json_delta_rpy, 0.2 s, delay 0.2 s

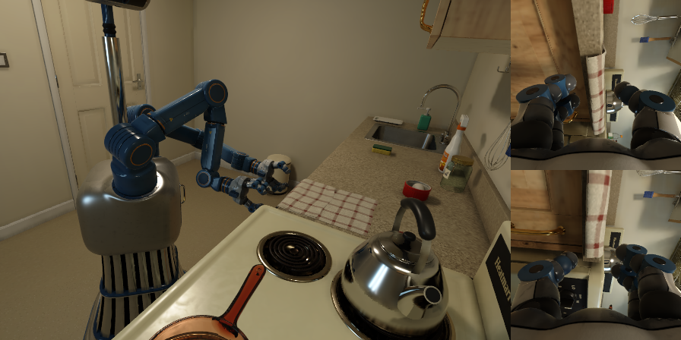R 445 -256 -11, 76 -64 -8, 6 -5 100, 45, tips 0 -35 116, 15 33 117, -15 33 117. L 588 -115 -10, 69 -72 -8, 6 -6 100, 46, tips 0 35 116, 15 -33 118, -15 -33 117. Camera 157 -1069 471, 28 87 -40, 96 -27 8

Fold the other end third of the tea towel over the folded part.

{"right": {"position": {"x": 11.0, "y": -12.5, "z": -3.5}, "rotation": {"roll": -0.2, "pitch": -0.5, "yaw": 1.5}}, "left": {"position": {"x": 11.6, "y": -11.6, "z": -4.3}, "rotation": {"roll": -0.2, "pitch": -0.5, "yaw": 2.0}}}
